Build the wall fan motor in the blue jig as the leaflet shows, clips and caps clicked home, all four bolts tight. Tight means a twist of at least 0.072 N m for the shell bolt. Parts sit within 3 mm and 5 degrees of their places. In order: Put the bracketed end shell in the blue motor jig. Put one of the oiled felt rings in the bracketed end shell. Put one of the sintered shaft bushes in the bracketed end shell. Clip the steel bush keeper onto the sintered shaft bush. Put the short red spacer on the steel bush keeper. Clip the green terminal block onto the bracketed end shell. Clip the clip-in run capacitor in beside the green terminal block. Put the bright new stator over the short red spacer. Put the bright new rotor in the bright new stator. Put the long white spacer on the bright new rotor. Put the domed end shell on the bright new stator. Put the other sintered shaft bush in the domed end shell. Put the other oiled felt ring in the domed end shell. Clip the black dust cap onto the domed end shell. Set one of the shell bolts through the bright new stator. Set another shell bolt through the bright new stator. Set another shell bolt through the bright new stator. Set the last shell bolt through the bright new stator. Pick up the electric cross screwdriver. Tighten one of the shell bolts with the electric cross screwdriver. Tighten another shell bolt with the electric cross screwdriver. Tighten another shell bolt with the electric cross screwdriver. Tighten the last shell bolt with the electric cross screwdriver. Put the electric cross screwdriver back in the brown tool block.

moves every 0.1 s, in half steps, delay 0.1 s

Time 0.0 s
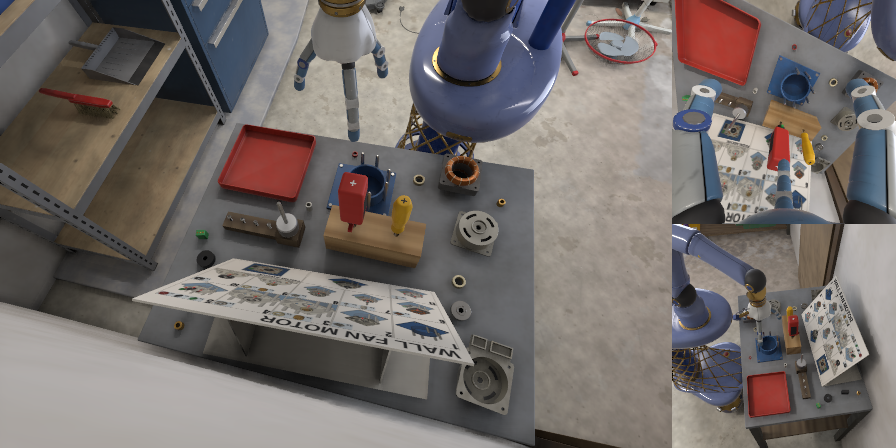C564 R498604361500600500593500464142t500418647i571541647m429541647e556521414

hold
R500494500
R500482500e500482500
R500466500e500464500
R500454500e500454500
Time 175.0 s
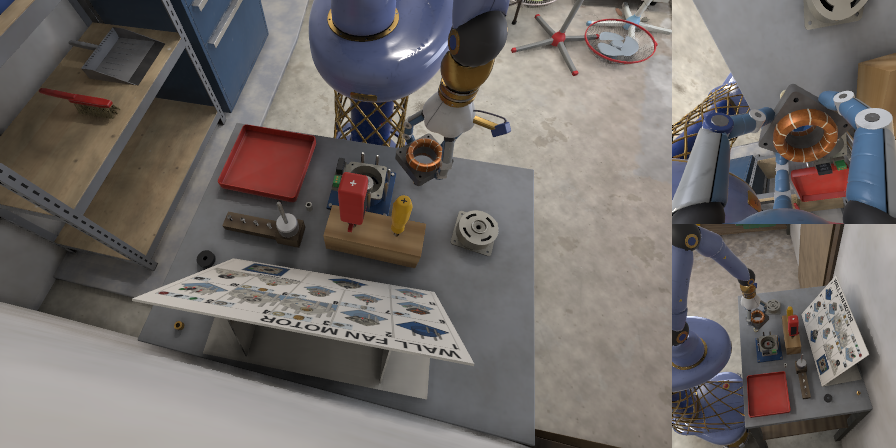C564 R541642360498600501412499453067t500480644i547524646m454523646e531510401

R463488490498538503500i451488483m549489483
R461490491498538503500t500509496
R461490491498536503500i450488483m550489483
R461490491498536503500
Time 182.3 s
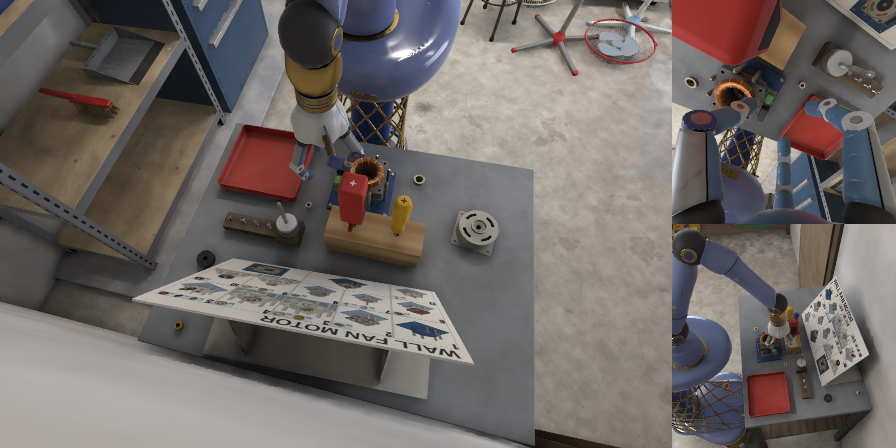C564 R484628345498600501403498525055t500460647i529517647m472516647e513508398

R420488428499502497500t500513500i493496500m505497500
R431494430t500513500i495497500m505497500
R450506448498500499500t500504499i493496498m506496498
R472514470t500512495i481489491m519489491
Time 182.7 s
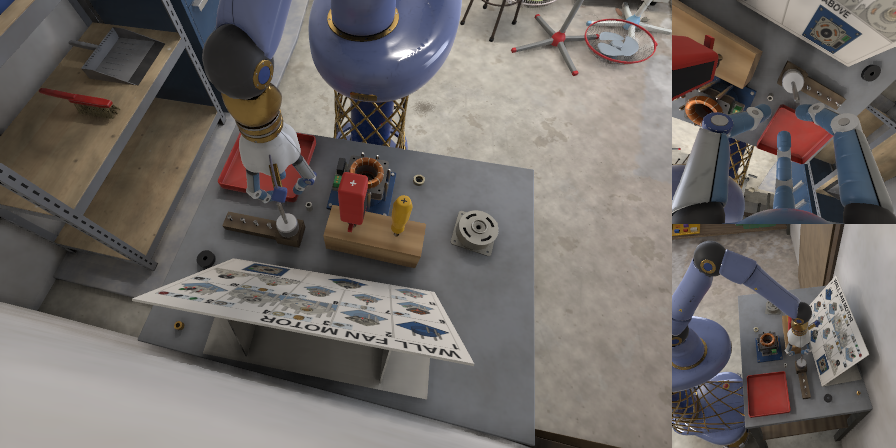C564 R468626331500600501404500526031t500476647i520512647m480512647e505515388

R487512487t500504499i496498499m503498499
Rt500510497i492495496m508495496
Rt500497502i509505504m491505504
R503500499t500496502
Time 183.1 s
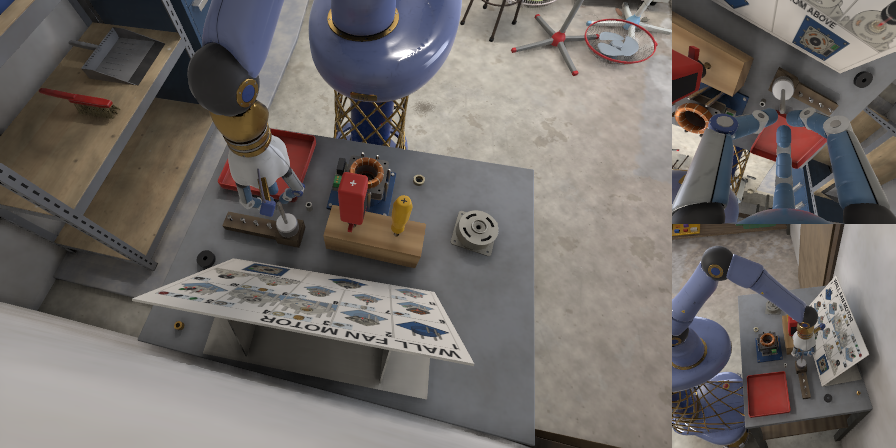C564 R466628329500600501403500526009t500485644i510505643m490506643e502518384

hold
R500500500
hold
hold
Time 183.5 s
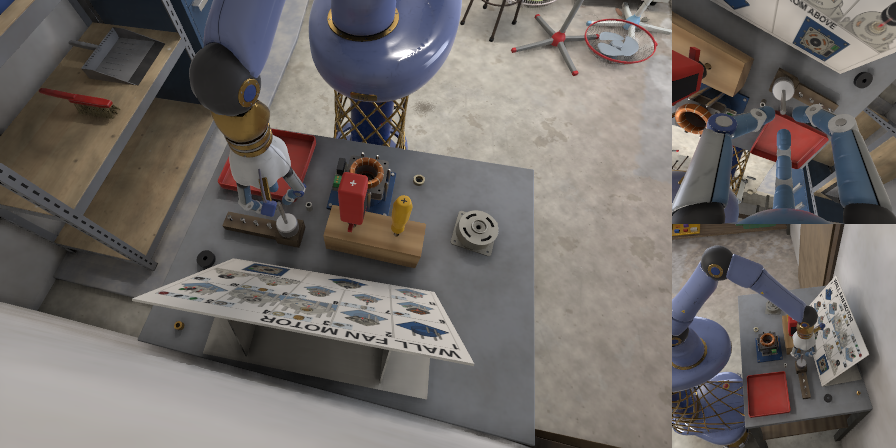C564 R466628329500600501403500526025t500479646i518510646m482510646e503518384

R500518500
R500540500
R500558500
R500566500
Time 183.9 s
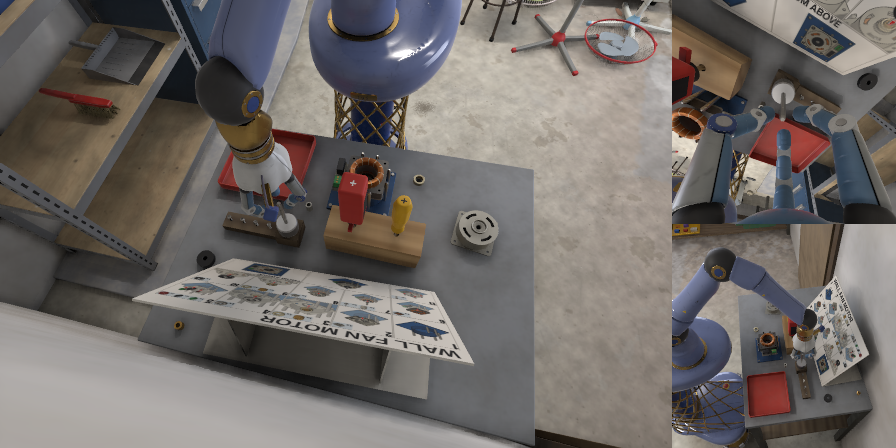C564 R466635329500600501404500526025t500479646i518510646m482510646e502521381

R500560500
R500546500
R500534500
R500528500
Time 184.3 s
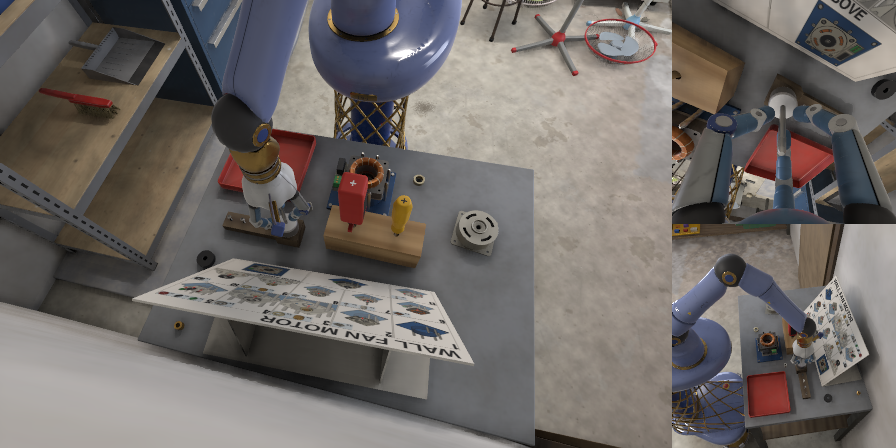C564 R466645329500600501403500526025t500479646i518510646m482510646e500526377

R500516500
hold
hold
R500500500t500502500i498499500m502499500
Rt500505500i496498500m504498500
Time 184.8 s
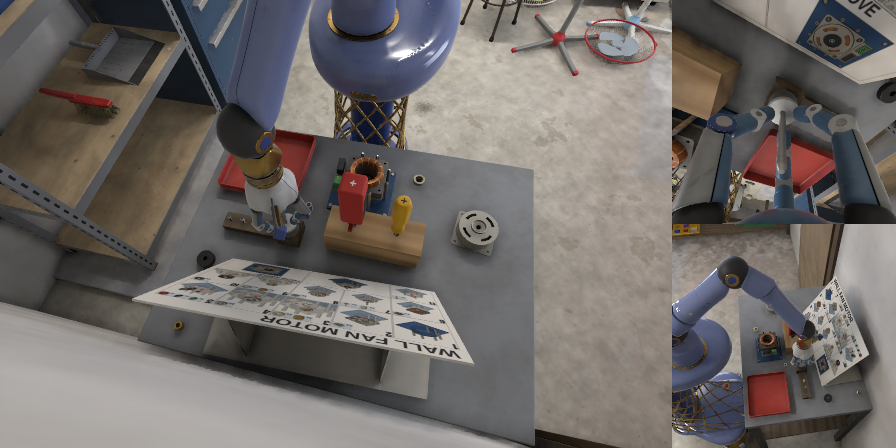C564 R466648329500600501404500526025t500479646i518510646m482510646e499528375

hold
Rt500505500i496498500m504498500
Rt500505500i496498500m504498500
Rt500505500i496498500m504498500
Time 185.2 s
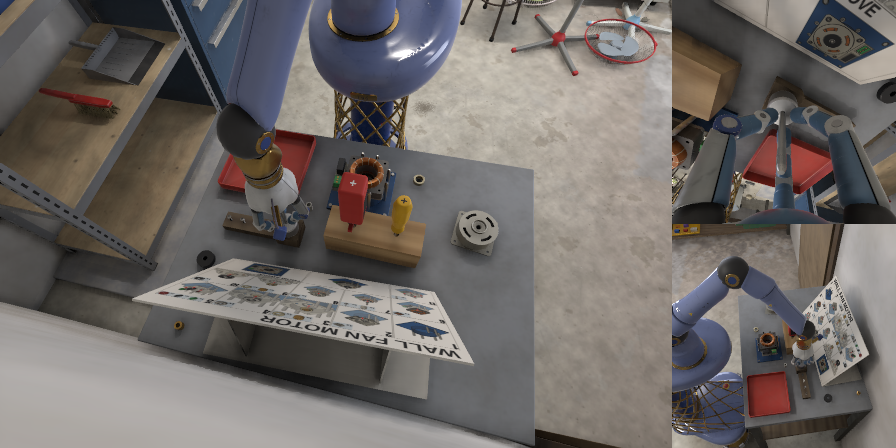C564 R466648329500600501404500526016t500484646i514508646m486508646e499528375

Rt500505500i496497500m504498500
Rt500499500i496497500m504498500
Ri496497500m504498500
Ri495497500m504497500
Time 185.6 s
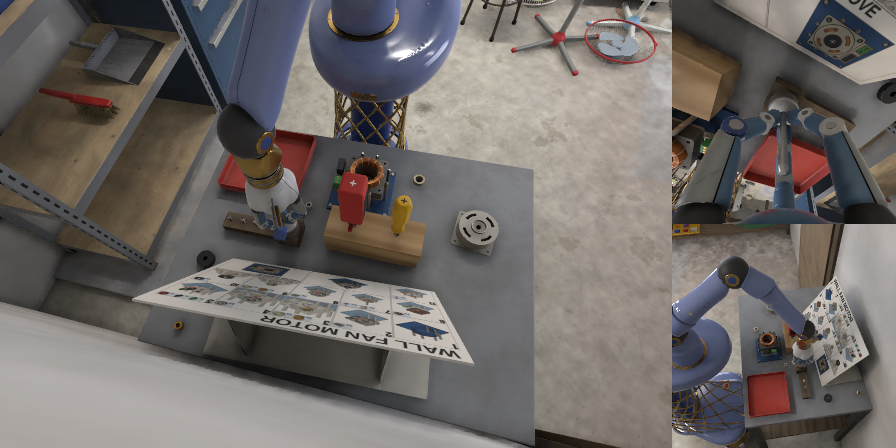C564 R466648329500600501403500526007t500488647i510505647m490506647e500528375

Rt500504499i496498498m503498498
Rt500511495i489494492m511494493
Rt500517492i482490486m518490487
Rt500517490i480488484m520488485
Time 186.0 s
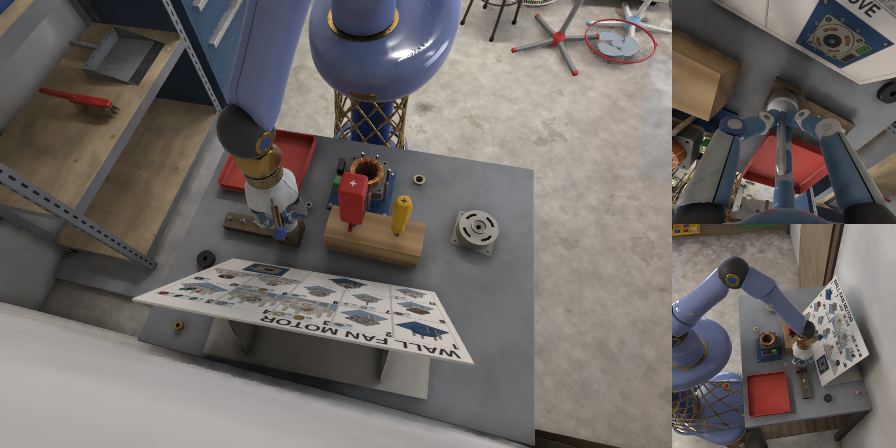C564 R466648329500600501404500526003t500489646i507504646m493505646e499528375

Ri481488486
hold
Ri482488486m518487486
hold
R501496503
hold
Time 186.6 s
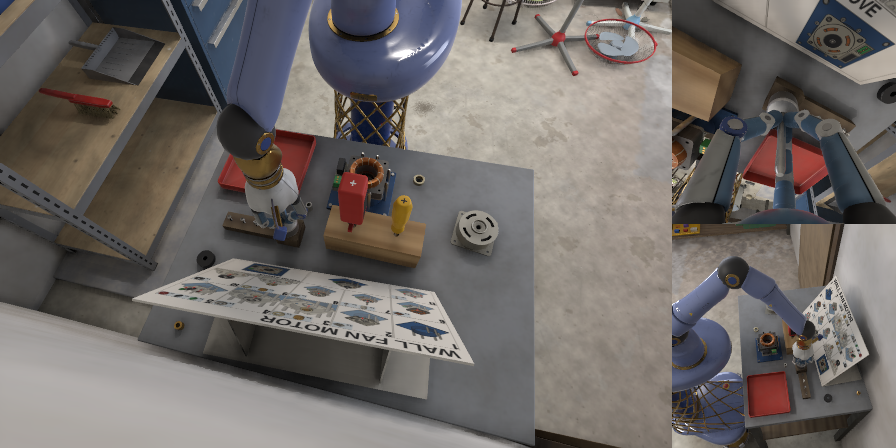C564 R466648329500600501404500526001t500489646i506504645m493505646e499528375

R500496500
hold
hold
R500476500
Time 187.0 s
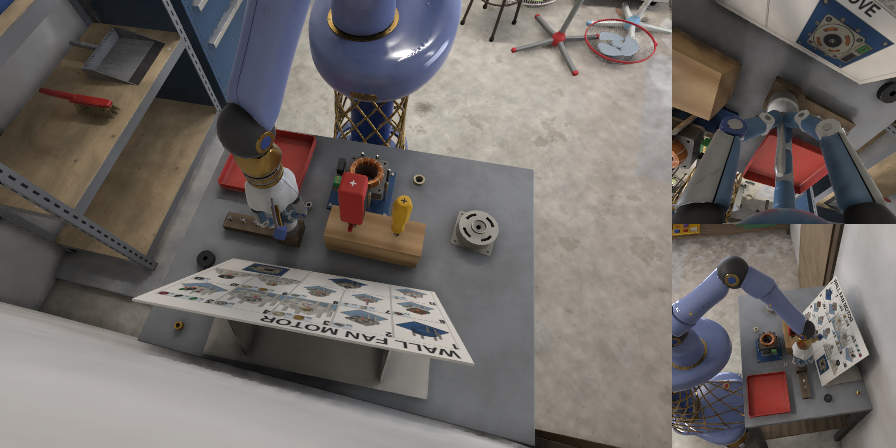C564 R466648329500600501404500526001t500489646i506504645m493505646e500527375

R499452502
R499446502i483489487
R500454500
R500472500
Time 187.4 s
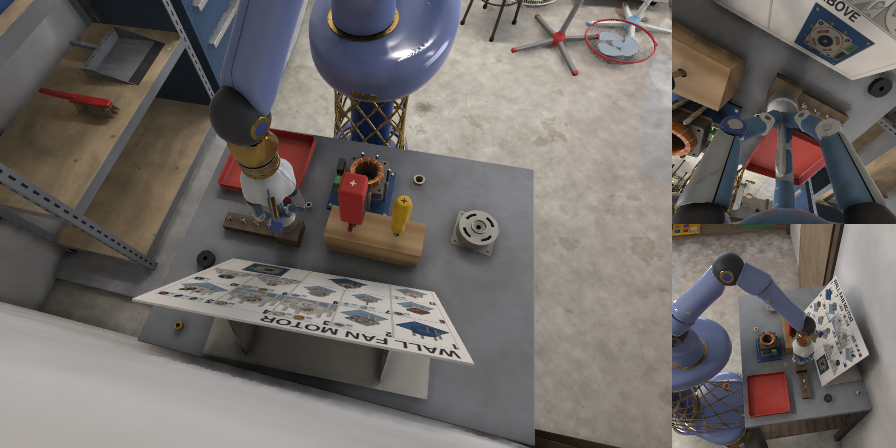C564 R466640329500600500404500526001t500489646i506504645m493505646e501523379

R500488500
hold
hold
hold
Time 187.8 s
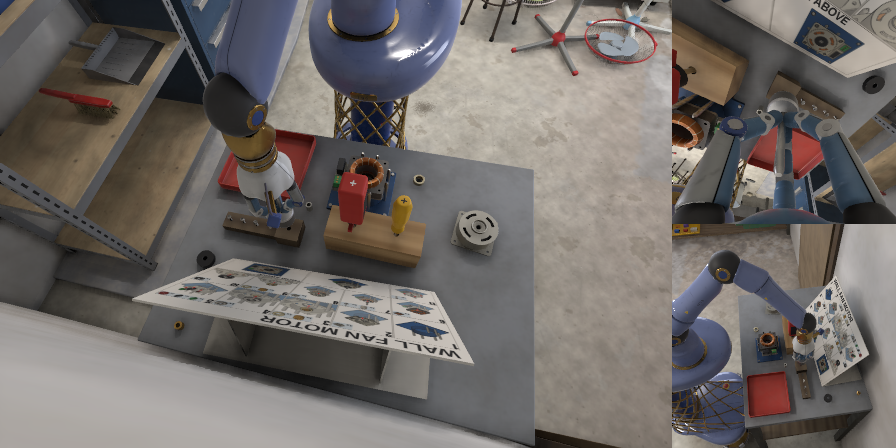C564 R466637329500600501403500526001t500489646i506504645m493505646e501522380

hold
hold
R500500500
hold
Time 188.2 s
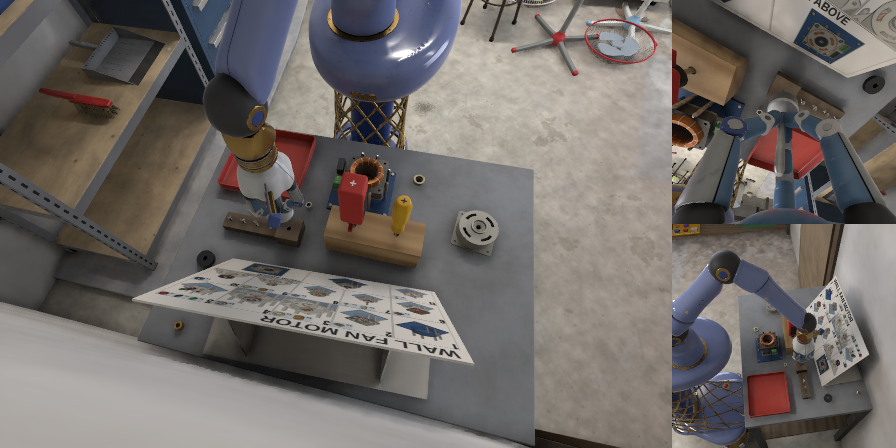C564 R466637329500600501404500526001t500489646i506504645m493505646e501522380

hold
hold
R509492515500498500500
R522486532500494500500
R537478549500490500500
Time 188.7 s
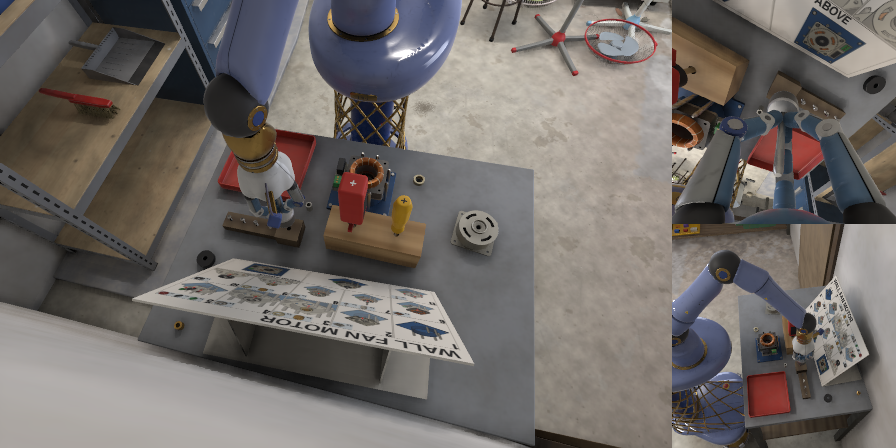C564 R467637330500600501403500525001t500489646i506504645m493505646e502520382

R550474562501486498500t500517490i483489488
R560470569501482498500
R569468570501478498500
R577466561503476499500
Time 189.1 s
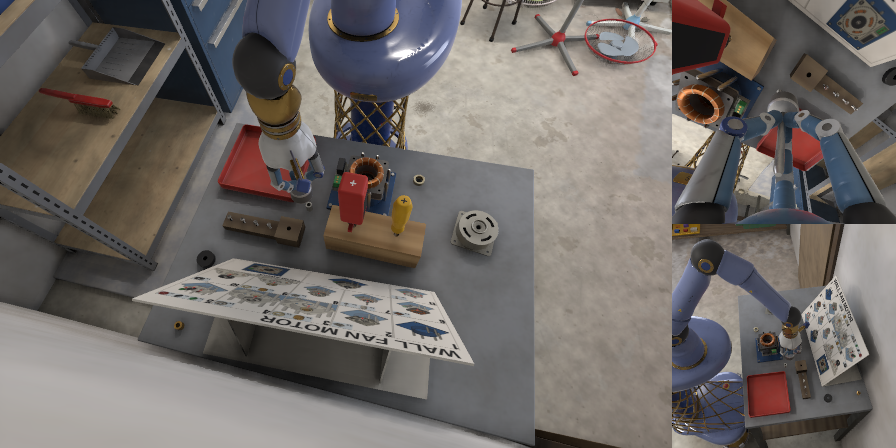C564 R476632341501600500401501516001t500489646i506504646m493505646e506512391

R586468552503476499500
R593474537504478498500
R593484526502480497500
R578512516501486498500
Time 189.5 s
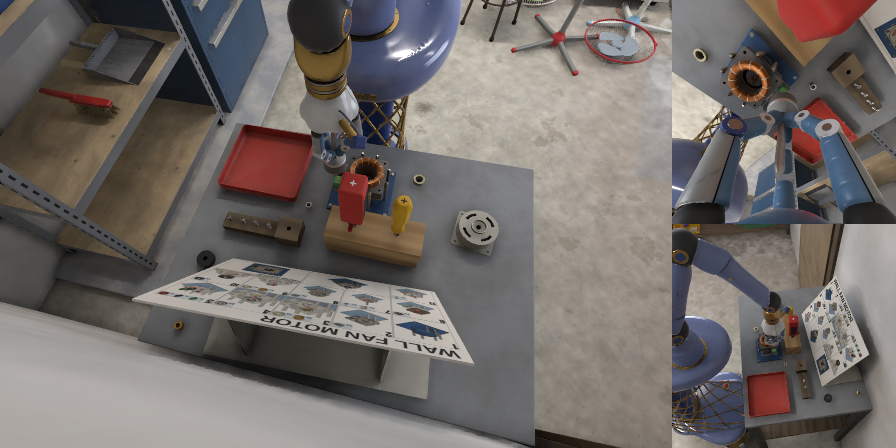C564 R496626353501600501400501498001t500489646i506504646m493505646e513504407

R558538510501492498500
R531542504
R511530502
R501514503
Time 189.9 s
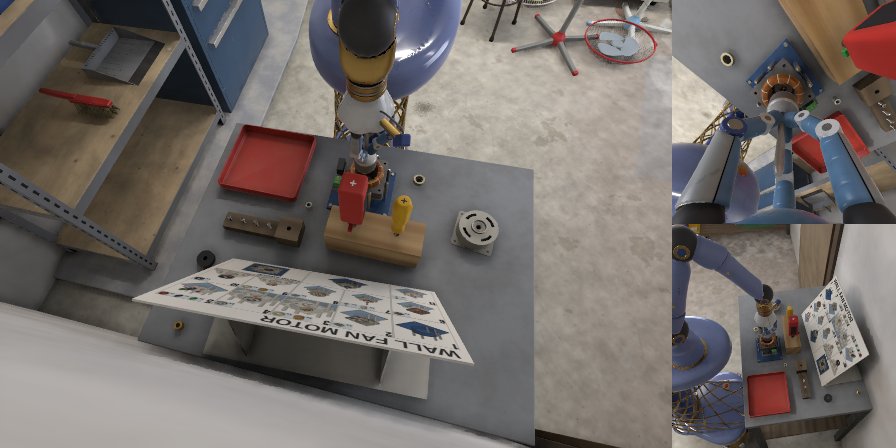C564 R507633354501600502400502492001t500489646i506504646m493505646e516506402

R500504500i484489489m517486486
hold
hold
hold
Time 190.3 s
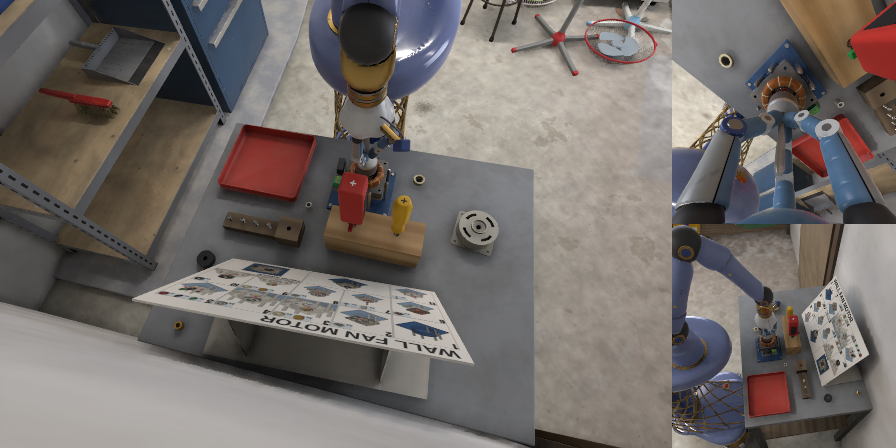C564 R507634355502600502400502492001t500489646i506504646m493505646e516506402

R498500499498500499500
R498502499497500498500
R500510500
R500518500
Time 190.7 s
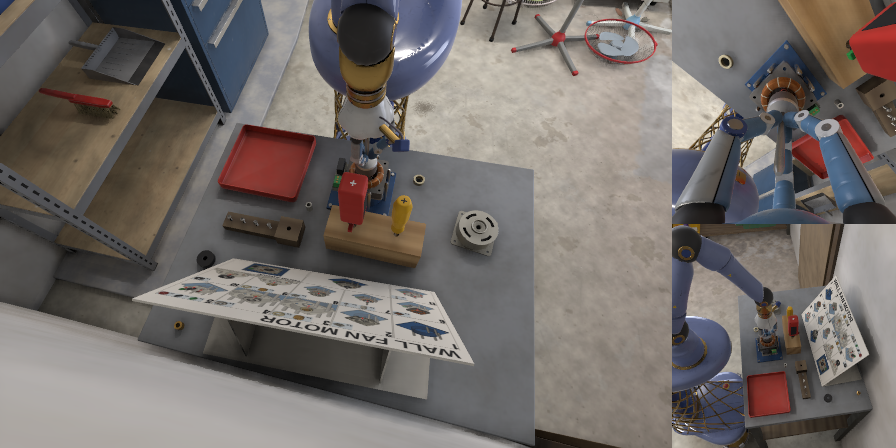C564 R507634354503600501400503492001t500489646i506504646m493505646e515506402

R500522500
R500522500
R500526500
R500530500
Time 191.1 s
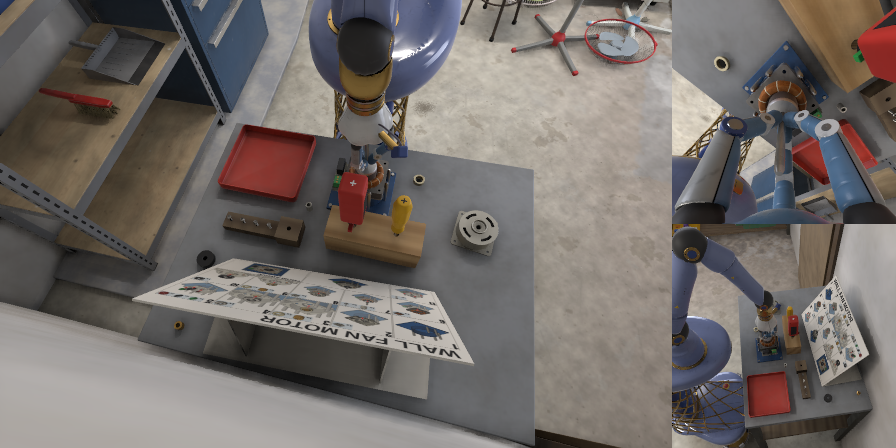C564 R507639354503600500400503492001t500489646i506504646m493505646e515508398

R499528502t500518489i485489489
R499520502
R500510500
R500504500
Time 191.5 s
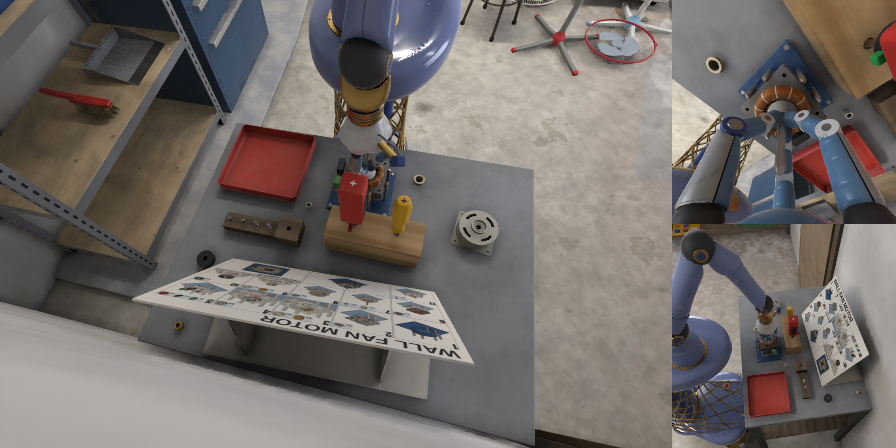C564 R507645354503600501400503492001t500489646i506504646m493505646e515511393

hold
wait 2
Rt500509495i492494495m509493494
Rt500499500i499500500m501500500
Ri501500500m499500500
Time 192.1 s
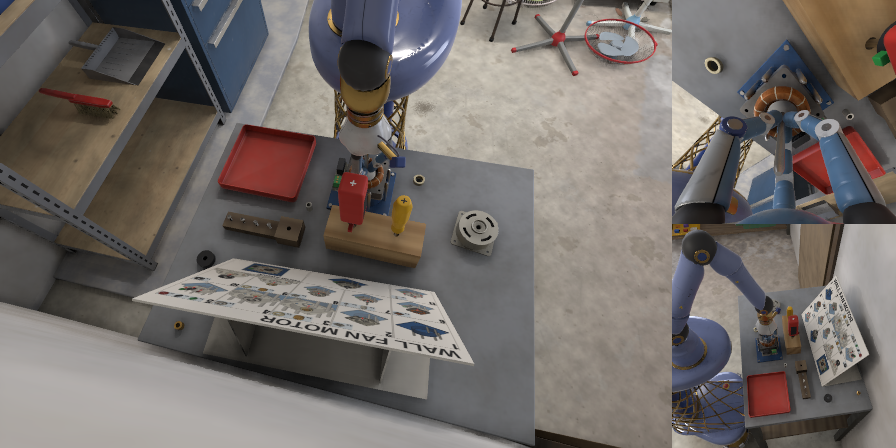C564 R507645354503600500400503492003t500488646i506504646m493505646e515511393

R500502500t500499500i501501500m499501500
Rt500499499i502501499m498501499
Rt500498499i502501499m498501499
Rt500493500i508504500m493503500
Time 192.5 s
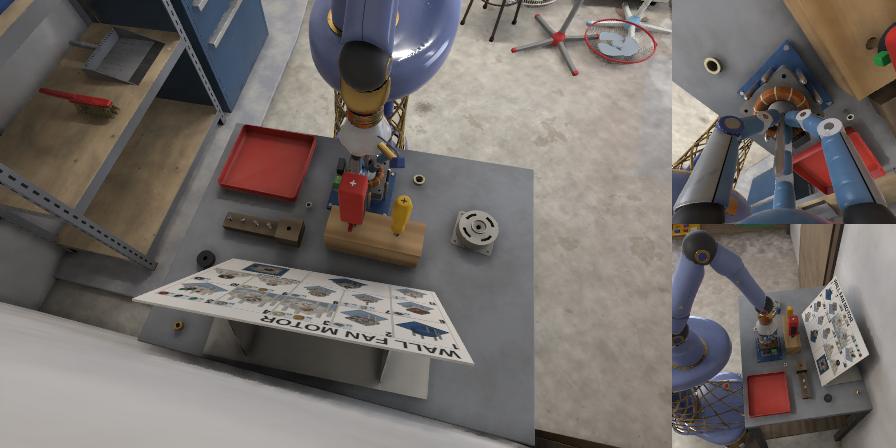C564 R507646354503600500400503492007t500486646i508505646m491507646e515511393

Ri508504501m493503501
Rt500497501
hold
hold
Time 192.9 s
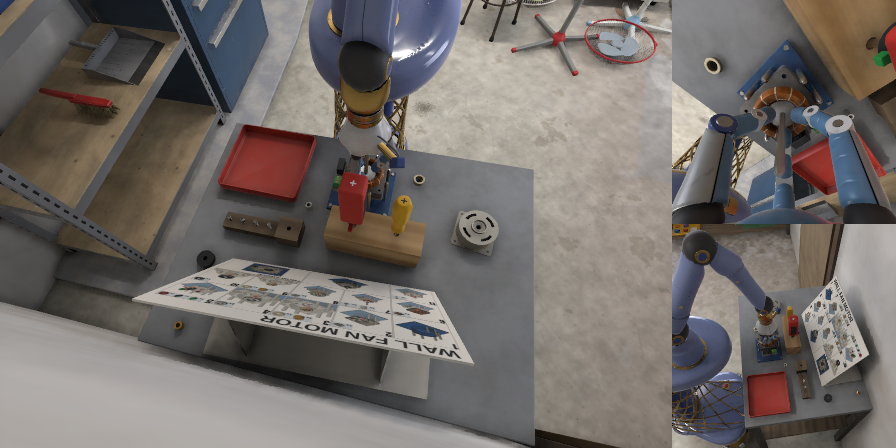C564 R507646354503600500400503492021t500481647i516509646m484510646e515511393

Ri501500500
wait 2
R486496510500492500500t500499500i501501500m498500500
R470492521500484500500
R455488528500476500500
R447486530500468500500m499501501
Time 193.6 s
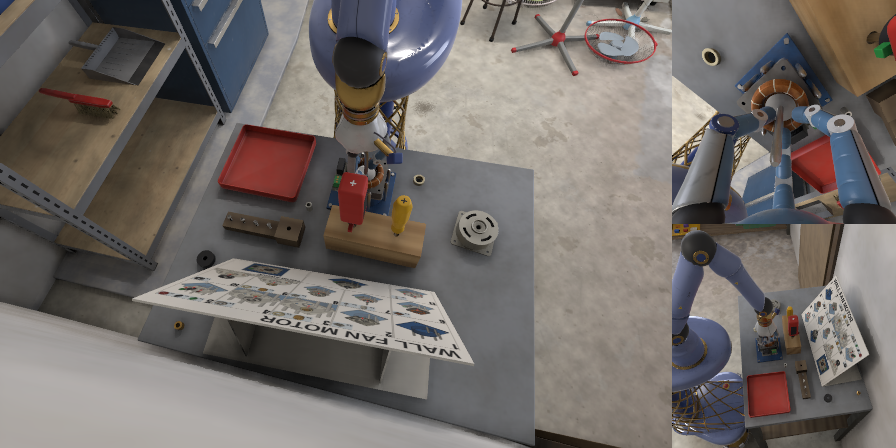C564 R504645356503600500401503487022t500480647i517510646m484509646e512510394

R446484527499462502500
R447484522499462502500
R450484515501462503500
R451484506501462503500
